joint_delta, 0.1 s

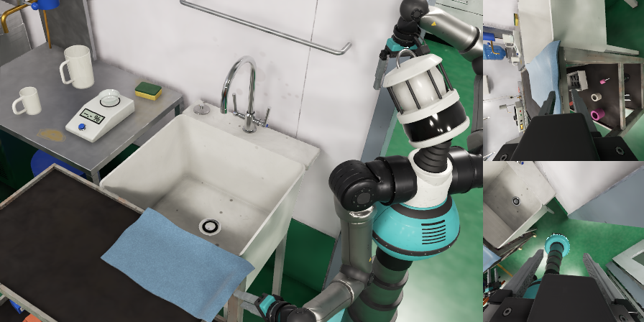R joints 123 26 -77 90 -58 115 -106, 334 -61 1287, 0 0 -100, 0 -100 0, 80. L joints -9 -12 127 116 75 -103 -154, -24 452 898, 72 42 -56, -40 -40 -82, 32. Torso joints 292. Camera -708 677 2072, 70 -21 -68, -24 -97 4

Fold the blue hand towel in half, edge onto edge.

L502502495502495503504500
